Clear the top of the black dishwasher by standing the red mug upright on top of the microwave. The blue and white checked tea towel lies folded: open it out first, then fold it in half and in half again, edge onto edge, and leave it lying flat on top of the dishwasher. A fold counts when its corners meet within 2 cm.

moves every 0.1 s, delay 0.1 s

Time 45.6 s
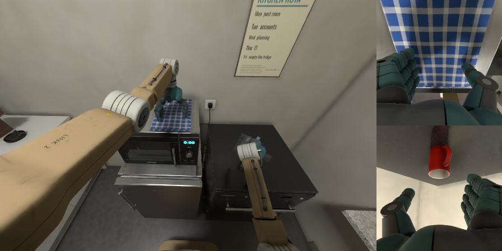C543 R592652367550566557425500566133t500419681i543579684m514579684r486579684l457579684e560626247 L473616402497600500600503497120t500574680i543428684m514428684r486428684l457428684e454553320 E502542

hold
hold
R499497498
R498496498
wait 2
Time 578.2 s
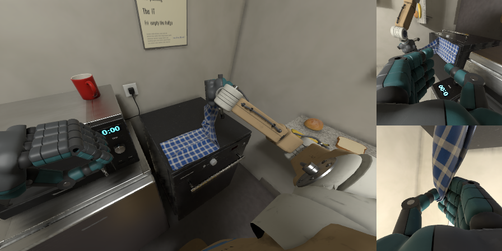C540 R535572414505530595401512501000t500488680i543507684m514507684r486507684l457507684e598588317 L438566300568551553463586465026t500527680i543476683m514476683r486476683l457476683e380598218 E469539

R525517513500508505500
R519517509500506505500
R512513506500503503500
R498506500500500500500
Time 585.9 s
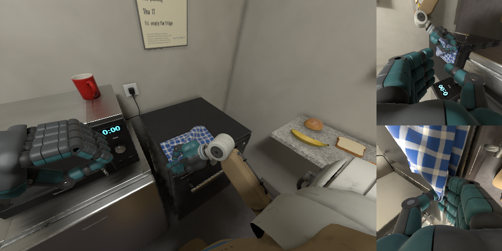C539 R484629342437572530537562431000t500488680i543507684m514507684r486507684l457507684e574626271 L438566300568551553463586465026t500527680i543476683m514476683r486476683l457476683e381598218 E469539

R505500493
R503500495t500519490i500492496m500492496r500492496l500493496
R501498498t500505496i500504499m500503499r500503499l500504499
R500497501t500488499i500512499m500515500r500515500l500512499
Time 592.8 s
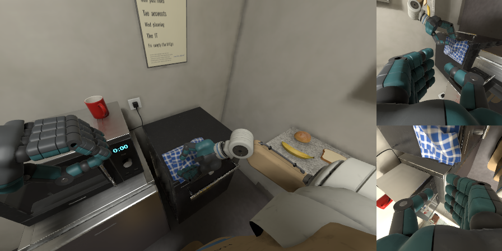C539 R495622334433572521535555424031t500470680i543527684m514527684r486527684l457527684e606605282 L437564301568551552463586465026t500527680i543476683m514476683r486476683l457476683e379597220 E469539

R500478498e496482501 L500479498e502481502
R500481499e495485498 L500481498e503483501
R500487499e492491494 L500487498e506489499
Re493497495 Le505495500
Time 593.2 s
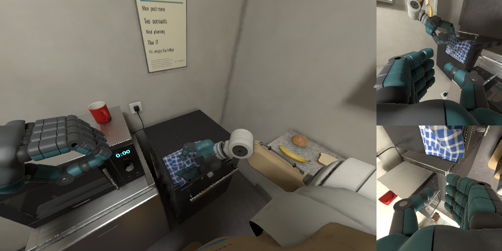C539 R495623334433572521535555424031t500470680i543527684m514527684r486527684l457527684e606606281 L437564301568551552463586465026t500527680i543476683m514476683r486476683l457476683e380597220 E469539

hold
hold
hold
hold
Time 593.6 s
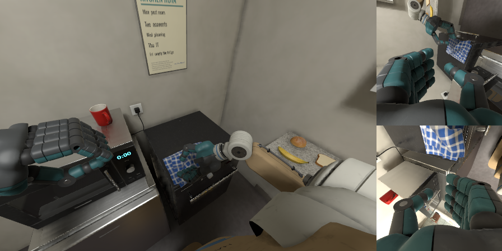C539 R495624334433572521535555424031t500470680i543527684m514527684r486527684l457527684e605607280 L437566301568551552463586465026t500527680i543476683m514476683r486476683l457476683e381598220 E469539

R501499506496506501500t500497500i500502500m500502500r500502500l500502500
R501501513491513502500t500492500i500508500m500508500r500508500l500508500
R501502517489516502500t500486500i500513500m500513500r500513500l500513500
R500502517489516502500i500512500m500512500r500512500l500512500
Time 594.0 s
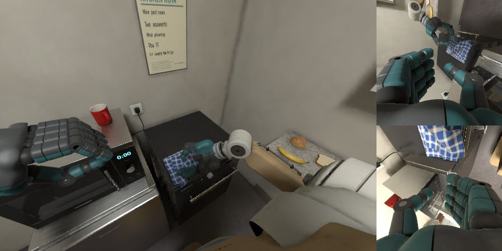C539 R495625337434572522527550418035t500468680i543529684m514529684r486529684l457529684e604607281 L437566301568551552463586465026t500527680i543476683m514476683r486476683l457476683e381598220 E469539

R500502516490515502500t500491500
R500502515490515502500
R500502515490515502500
R500502514489516502500
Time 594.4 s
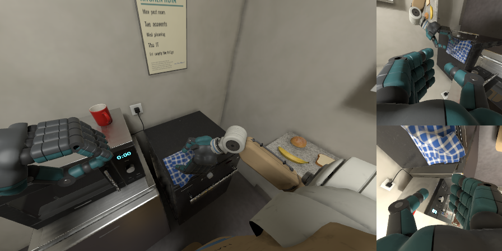C539 R495626344438574525505536407058t500457680i543541684m514541684r486541684l457541684e600609285 L438566301568551552463586465026t500527680i543476683m514476683r486476683l457476683e381598220 E469539

R499503513489516502500
R498502512490515502500
R498502511490515502500
R497502509490515502500
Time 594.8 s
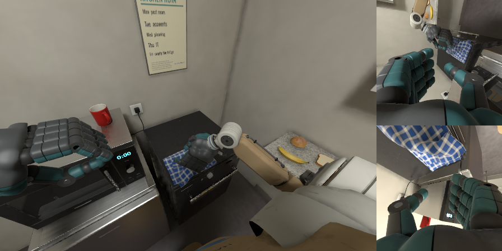C539 R494628351441576527482520404059t500456680i543541684m514541684r486541684l457541684e595611289 L438566301568551553463586465026t500527680i543476683m514476683r486476683l457476683e381598220 E469539

R496503508491516501500
R495503507491516501500
R494502507491516501500
R495502507492517501500
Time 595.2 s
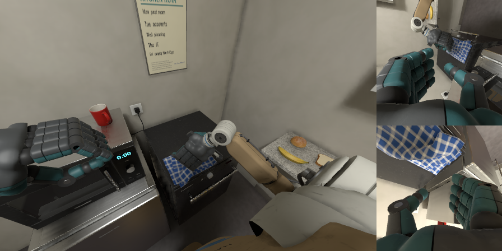C539 R493630355446579528460505409059t500456680i543541684m514541684r486541684l457541684e587615290 L438566301568551552463586465026t500527680i543476683m514476683r486476683l457476683e381598220 E469539

R495502506492517502500
R495503506492517502500
R495503506492516501500
R496503506491516501500
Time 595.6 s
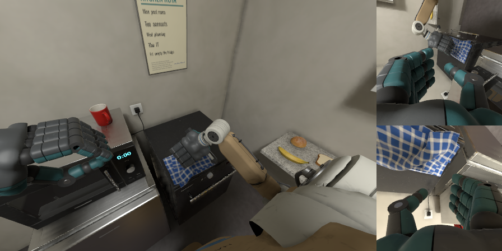C539 R491632358451581531438492422059t500456680i543541684m514541684r486541684l457541684e577620290 L438566301568551552463586465026t500527680i543476683m514476683r486476683l457476683e381598220 E469539

R496503506491517501500
R496503506492517501500
R495503505492517501500
R496503504492515501500
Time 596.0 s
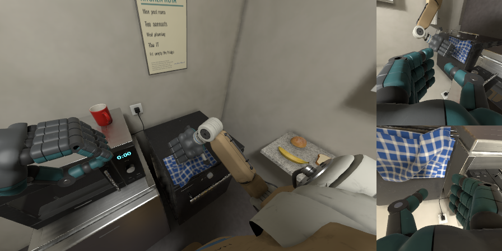C539 R489634361457585531421482441059t500456680i543541684m514541684r486541684l457541684e568622291 L438566301568551553463586465026t500527680i543476683m514476683r486476683l457476683e381598220 E469539

R498501502495509501500
hold
hold
R501498499
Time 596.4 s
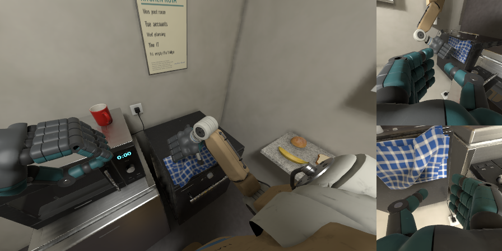C539 R488636363461587530414477455059t500456680i543541684m514541684r486541684l457541684e563623293 L438566301568551552463586465026t500527680i543476683m514476683r486476683l457476683e381598219 E469539

R500499500500501500500
R499501502497507500500
R497503504493514501500
R496503505492516502500
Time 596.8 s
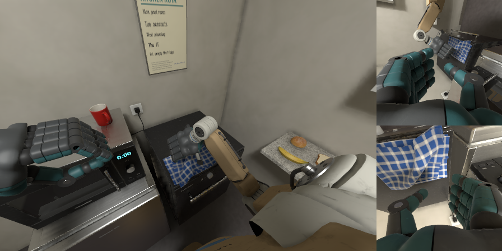C539 R487636363462587531412476459059t500456680i543541684m514541684r486541684l457541684e562623293 L438566301568551552463586465026t500527680i543476683m514476683r486476683l457476683e381598220 E469539

R496504505492517502500
R497504504492517501500
R497504504492517501500
R497504504492517501500
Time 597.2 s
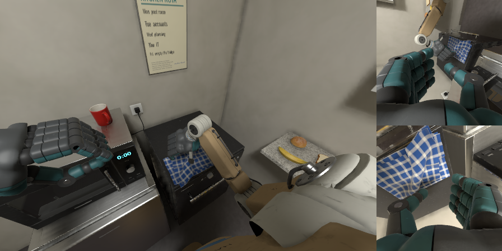C539 R486639366467590528406470486059t500456680i543541684m514541684r486541684l457541684e556623295 L438566301568551552463586465026t500527680i543476683m514476683r486476683l457476683e381598219 E469539

R496505505493517501500
R497506504494517500500
R496506503494517500500
R496506503494518500500
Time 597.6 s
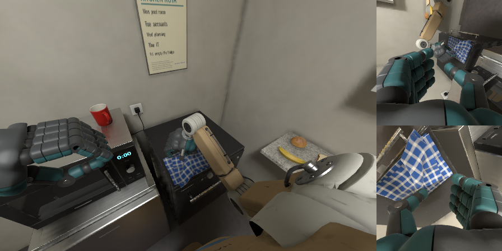C539 R484642368473593526406469514059t500456680i543541684m514541684r486541684l457541684e549622297 L438566301568551553463586465026t500527680i543476683m514476683r486476683l457476683e381598219 E469539

R496506503494518499500
R496507503494518499500
R496507503495517500500
R496508502495517500500
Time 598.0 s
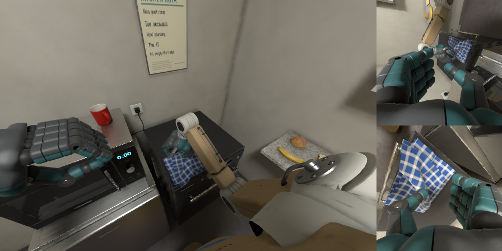C539 R482645369481595523413473541059t500456680i543541684m514541684r486541684l457541684e542621298 L438566301568551553463586465026t500527680i543476683m514476683r486476683l457476683e381598219 E469539

R496508502494518500500
R496508502494518500500
R496508502494517500500
R497509502494517500500
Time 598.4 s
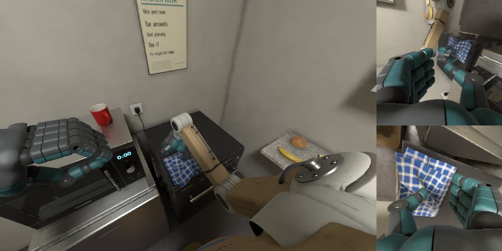C539 R480649371487597519428477565059t500456680i543541684m514541684r486541684l457541684e537620300 L438566301568551553463586465026t500527680i543476683m514476683r486476683l457476683e381598219 E469539

R497508502495516500500
R499504500497510500500
R500500499
hold
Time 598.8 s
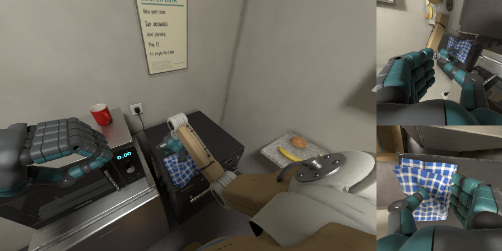C539 R479653372491599514443483581059t500456680i543541684m514541684r486541684l457541684e534618302 L438566301568551553463586465026t500527680i543476683m514476683r486476683l457476683e381598219 E469539

hold
R505498490503494504500t500503500i500497500m500497500r500497500l500497500
R510499481506488507500t500509500i500491500m500491500r500491500l500491500
R513499476507485508500t500512500i500487500m500487500r500487500l500487500
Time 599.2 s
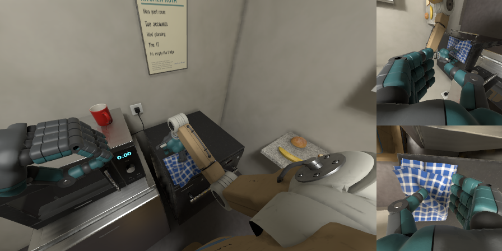C540 R479653370488598515441481579059t500456680i543541684m514541684r486541684l457541684e536620300 L438566301568551553463586465026t500527680i543476683m514476683r486476683l457476683e382598219 E469539

R511499477507484508500t500501500i500499500m500499500r500499500l500499500
R510500478507485507500t500507498i500497499m500497499r500497499l500497499
R509500479507485507500t500503500i500497500m500497500r500497500l500497500
R508500479506485507500t500505500i500494500m500494500r500494500l500494500
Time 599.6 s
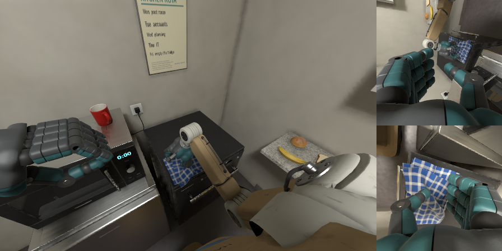C539 R483653361473594521428466561044t500463680i543534684m514534684r486534684l457534684e548626287 L438566301568551552463586465026t500527680i543476683m514476683r486476683l457476683e381598219 E469539

R508500479506485508500t500504500
R507503477505486509500t500505499i500498499m500498499r500498499l500498499
R507506474504487510500t500512497i500495499m500495499r500495499l500495499
R506511473504487511500t500501500i500499500m500499500r500499500l500499500
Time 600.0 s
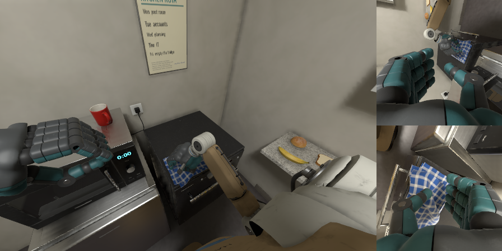C539 R486654352458588522422452540034t500468680i543528684m514528684r486528684l457528684e561628276 L438566301568551552463586465026t500527680i543476683m514476683r486476683l457476683e381598220 E469539

R505515473504486511500t500504499i500497500m500497500r500497500l500497500
R503518479503487511500t500497502i500502501m500502501r500502501l500502501
R502518486503488510500t500497501
R502517493502493507500i500502500m500502500r500502500l500502500
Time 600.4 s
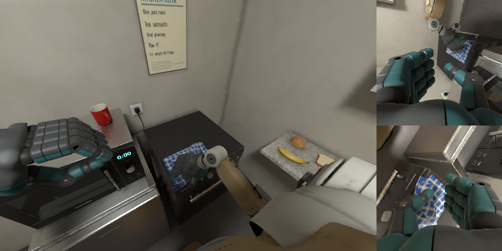C539 R487660342441579517424439522027t500472679i543526683m514526683r486526683l457526683e573626265 L438566301568551552463586465026t500527680i543476683m514476683r486476683l457476683e381598220 E469539

R501515498
R500513499
R500511499500499500500
R501506499
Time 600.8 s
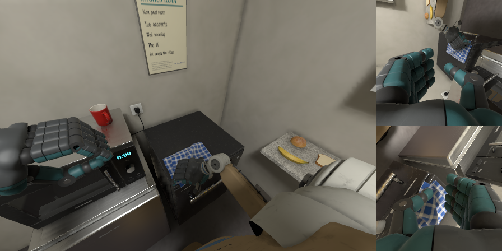C539 R487667340435575514427434516031t500470680i543527683m514527683r486527683l457527683e576626262 L438566301568551552463586465026t500527680i543476683m514476683r486476683l457476683e381598220 E469539

R501501499
hold
hold
R500502500
R499506501
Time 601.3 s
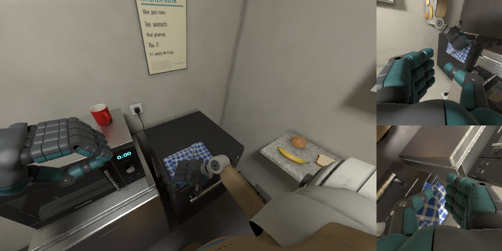C539 R488669340435575514427434515032t500470680i543527683m514527683r486527683l457527683e576626261 L438566301568551553463586465026t500527680i543476683m514476683r486476683l457476683e381598220 E469539

R499507501
R499506501
R500504501
R500503500
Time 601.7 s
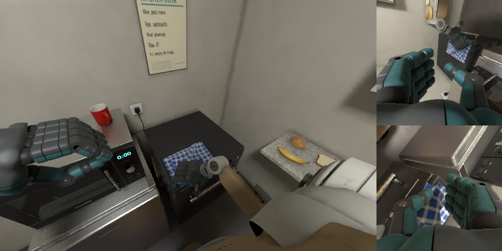C539 R487672341435575513427434515031t500470680i543527683m514527683r486527683l457527683e575626262 L438566301568551553463586465026t500527680i543476683m514476683r486476683l457476683e381598220 E469539

R498503499t500498501
R495502498
R494501496t500496502
R493501495t500495502
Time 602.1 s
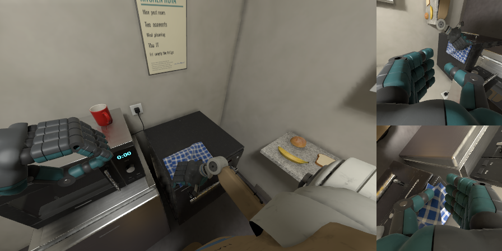C539 R486673341435575514427434515029t500473679i543527683m514527683r486527683l457527683e573627262 L437566302568551553463586465026t500527680i543476683m514476683r486476683l457476683e381598220 E469539

R494501494t500494502
R494501495t500493502
R497502496t500493502
Rt500492502
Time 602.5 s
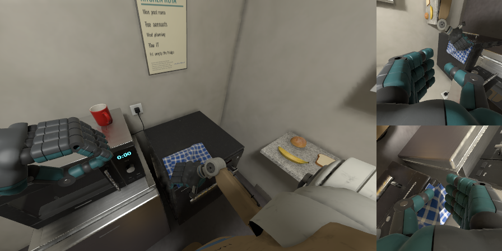C539 R484672340435575514427434515029t500473679i543527683m514527683r486527683l457527683e570627259 L438566301568551552463586465026t500527680i543476683m514476683r486476683l457476683e381598220 E469539

hold
Rt500491503
R501501498
R501497498t500490503
R501493498
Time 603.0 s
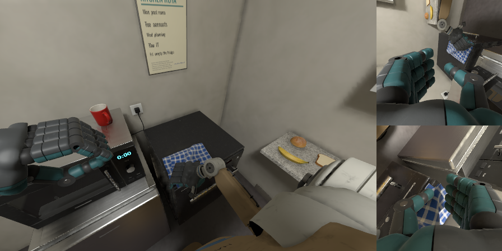C539 R483672339435575514427434515030t500471680i543527683m514527683r486527683l457527683e569627259 L437566301568551553463586465026t500527680i543476683m514476683r486476683l457476683e381598220 E469539

R501491497
R501490495
R501493494t500502499
R501498494t500505498
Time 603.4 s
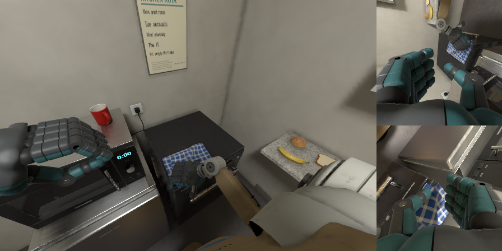C539 R483669338435575514427434515038t500464682i543527683m514527683r486527683l457527683e570627259 L438566301568551552463586465026t500527680i543476683m514476683r486476683l457476683e381598220 E469539

R500504496
R500507498t500504499 L500499499
R501508499
R501507500
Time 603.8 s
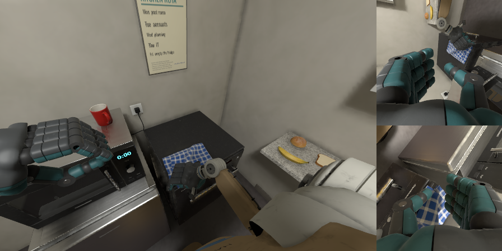C539 R483671337435575514427434515034t500468681i543527683m514527683r486527683l457527683e569627257 L438566301568551553463586465026t500527680i543476683m514476683r486476683l457476683e381598220 E469539

R501506500
R500504500
R501502499
hold
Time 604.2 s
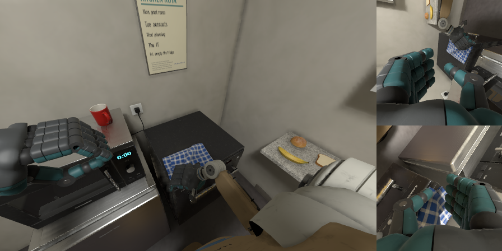C539 R483674337435575514427434515033t500469681i543527683m514527683r486527683l457527683e569628256 L437566301568551553463586465026t500527680i543476683m514476683r486476683l457476683e381598220 E469539

hold
hold
R500500501t500501499
R499500501
R496500500
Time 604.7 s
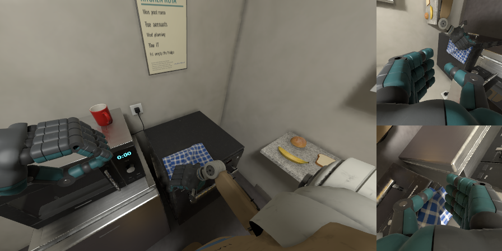C539 R483674337435575513426434516032t500470680i543527683m514527683r486527683l457527683e569628257 L437566301568551553463586465026t500527680i543476683m514476683r486476683l457476683e381598220 E469539

R494500499
R492499498
R491499497t500500501
hold
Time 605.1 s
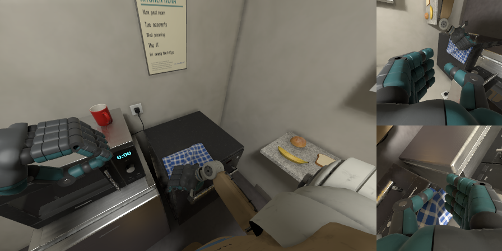C539 R481675336436575513426434516032t500470679i543527683m514527683r486527683l457527683e566628256 L437566302568551553463586465026t500527680i543476683m514476683r486476683l457476683e381598220 E469539

Rt500500501
Rt500500501
hold
R497499500
R494499499
R492500497
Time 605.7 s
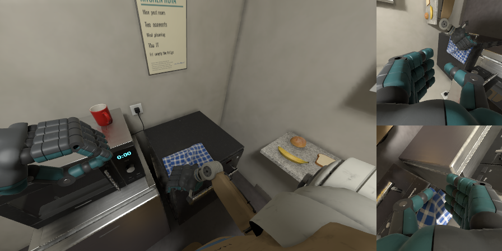C539 R480674336436576513426435516032t500470680i543527683m514527683r486527683l457527683e564628255 L437566302568551553463586465026t500527680i543476683m514476683r486476683l457476683e381598220 E469539

R491500497t500500501
R491499497
R495496496
R499492496
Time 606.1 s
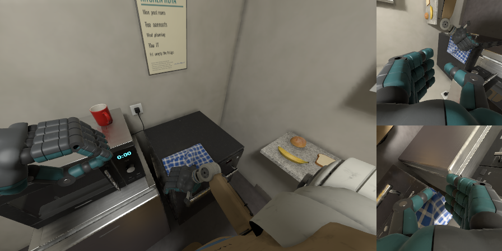C539 R478674334436576513426435516033t500468681i543527683m514527683r486527683l457527683e561629253 L437566302568551553463586465026t500527680i543476683m514476683r486476683l457476683e381598221 E469539

R503489495
R506486495
R510483497t500501499
R512483501
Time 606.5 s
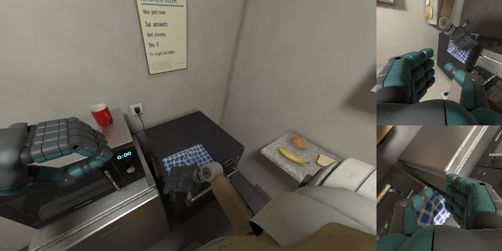C539 R479670332435575514427434515032t500469681i543527683m514527683r486527683l457527683e563628251 L438566301568551552463586465026t500527680i543476683m514476683r486476683l457476683e381598220 E469539

R509489502t500500499
hold
hold
hold
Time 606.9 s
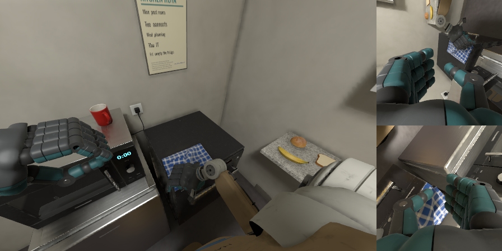C539 R482666333435575514427434515032t500470680i543527683m514527683r486527683l457527683e567628253 L437566301568551552463586465026t500527680i543476683m514476683r486476683l457476683e381598220 E469539

R502488507499503497500t500497500i500503500m500503500r500503500l500503500
R504477516498506494500t500491500i500509500m500509500r500509500l500509500
R505473523498508492500t500486500i500514500m500514500r500514500l500514500
R504475525498509492500t500482500i500517500m500517500r500517500l500517500
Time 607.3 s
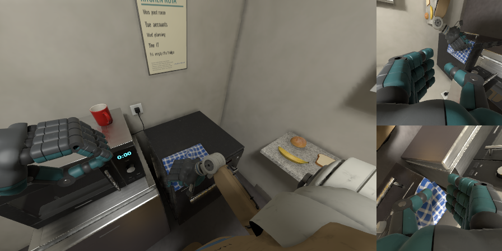C539 R483661338440579516424438521041t500466680i543533683m514533683r486533683l457533683e567628258 L437566301568551553463586465026t500527680i543476683m514476683r486476683l457476683e381598220 E469539

R503481523497510492500t500480500i500518500m500518500r500518500l500518500
R502488521496511492500t500479500i500518500m500518500r500518500l500518500
R501492519495512492500t500482500i500516500m500516500r500516500l500516500
R500493518495514492500i500510500m500510500r500510500l500510500
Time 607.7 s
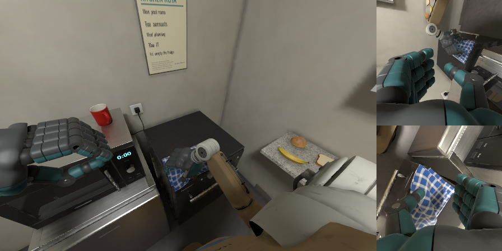C539 R484654347453586520422449536082t500446681i543554684m514554684r486554684l457554684e562628270 L438566301568551553463586465026t500527680i543476683m514476683r486476683l457476683e381598220 E469539

R499495518494516492500
R499496518494516492500
R499495518494516492500
R499495519494516492500
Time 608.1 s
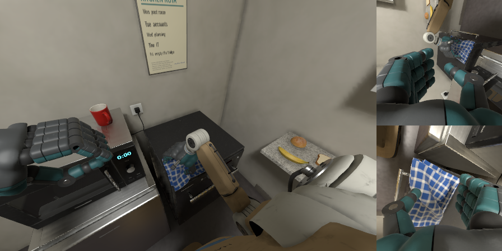C539 R484653355468592520428462558098t500437681i543561684m514561684r486561684l457561684e552627281 L438566301568551553463586465026t500527680i543476683m514476683r486476683l457476683e381598220 E469539

R498496520494515492500
R498497520494515492500
R497497520494516492500
R497497518495514493500
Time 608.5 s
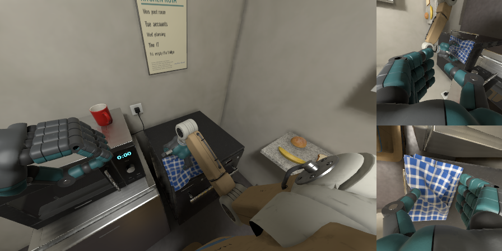C539 R483652364484597517440477577099t500436681i543561684m514561684r486561684l457561684e542624293 L438566301568551553463586465026t500527680i543476683m514476683r486476683l457476683e381598219 E469539

R499497511497509495500
hold
hold
hold
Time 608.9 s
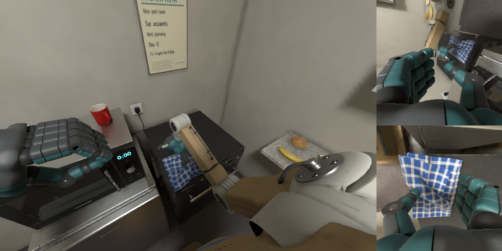C540 R483652368491599514448484584099t500436681i543561684m514561684r486561684l457561684e537620300 L438566301568551553463586465026t500527680i543476683m514476683r486476683l457476683e381598219 E469539

R502499500500507501500t500497500i500503500m500503500r500503500l500503500
R504500501499514500500t500495500i500505500m500505500r500505500l500505500
R505500501499518500500t500495500
R505500501499518500500
